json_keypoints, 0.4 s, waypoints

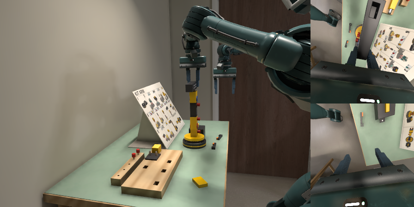R 431 -269 981, 0 0 -100, 95 31 0, 74. L 489 -32 1045, 0 0 -100, 96 29 0, 27. Base. Camera 3 922 1164, 58 -79 -18, -81 -58 -5
{"right": {"points": [430.9, -269.3, 1101.3, 386.7, -283.6, 981.2, 476.0, -255.0, 981.4]}, "left": {"points": [488.5, -31.9, 1165.5, 511.3, -25.2, 1045.6, 466.4, -39.0, 1045.4]}, "base": [0.0, 0.0, 0.000]}

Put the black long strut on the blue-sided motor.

{"right": {"points": [430.5, -269.1, 1101.6, 386.2, -283.8, 981.5, 475.4, -254.9, 981.7]}, "left": {"points": [488.4, -32.7, 1146.7, 498.2, -30.1, 1026.7, 478.9, -36.1, 1026.7]}, "base": [0.4, 0.1, 0.000]}
